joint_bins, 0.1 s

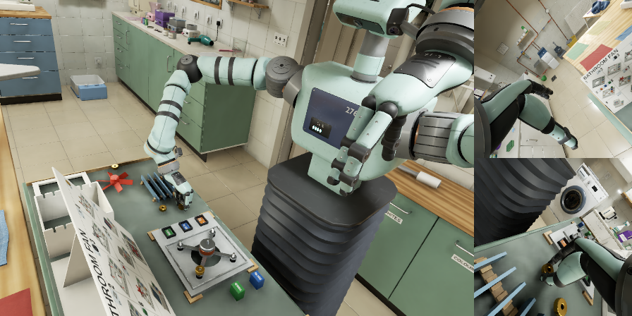R joints 59 72 -90 99 140 -50 -76, 367 -258 877, 0 0 -100, -17 99 0, 9, tips 13 23 105, 13 54 107, 6 37 62. L joints 106 74 -62 90 124 -110 76, 511 267 1368, 0 0 -100, -100 0 0, 81, tips 13 10 103, 18 -89 104, 3 -90 105. Torso joints 333. Base. Camera 797 367 1512, -62 -60 -51, -75 65 14

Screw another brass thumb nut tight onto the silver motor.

128 128 128 128 128 128 128 0 128 132 127 129 124 127 128 128 126 128 128 128 128 128 128 128 255 128 128 128 128 128 128 128 128 128 128 128 128 128
